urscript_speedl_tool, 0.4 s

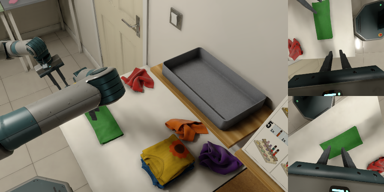R -241 983 807, 6 100 5, 11 -5 99, 44. L -428 933 958, 23 97 2, -82 21 -53, 29. Base. Camera 1115, 0 73 69, 100 0 0

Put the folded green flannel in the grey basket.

speedl(in_tool([-0.006, 0.063, 0.066, 0.05, 0.04, -0.67]), a=5) # right
rq_move(163) # right
speedl(in_tool([0.000, 0.000, 0.000, 0.00, 0.00, 0.00]), a=5) # left
rq_move(197) # left
set_base([0.000, 0.000, 0.000])
